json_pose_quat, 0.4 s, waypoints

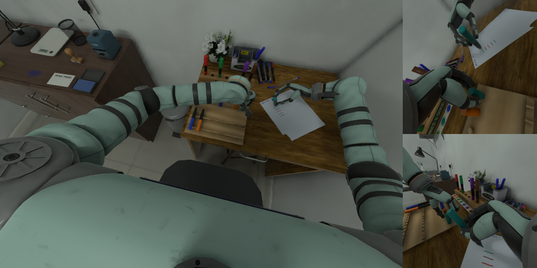R 512 -207 88, -45 61 -65, 80 59 1, 10, tips 13 27 104, 18 49 105, 4 50 105. L 493 -88 42, 0 0 -100, -81 59 0, 25, tips 12 -20 105, 20 -58 105, 5 -58 105. Base. Camera 126 13 577, 33 11 -94, 22 -97 -3
{"right": {"position": [0.512, -0.207, 0.088], "rotation": [0.373, -0.408, -0.811, -0.191], "gripper": 0.010, "thumb": [0.013, 0.027, 0.104], "index": [0.018, 0.049, 0.105], "middle": [0.004, 0.050, 0.105]}, "left": {"position": [0.493, -0.088, 0.042], "rotation": [0.002, -0.451, 0.892, 0.002], "gripper": 0.025, "thumb": [0.012, -0.020, 0.105], "index": [0.020, -0.058, 0.105], "middle": [0.005, -0.058, 0.105]}, "base": [0.000, 0.000, 0.000]}

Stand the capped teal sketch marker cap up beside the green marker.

{"right": {"gripper": 0.000, "thumb": [0.014, 0.037, 0.101], "index": [0.017, 0.042, 0.102], "middle": [0.004, 0.046, 0.103]}, "left": {"position": [0.492, -0.089, 0.043], "gripper": 0.011, "thumb": [0.013, -0.030, 0.105], "index": [0.020, -0.051, 0.105], "middle": [0.005, -0.051, 0.106]}}
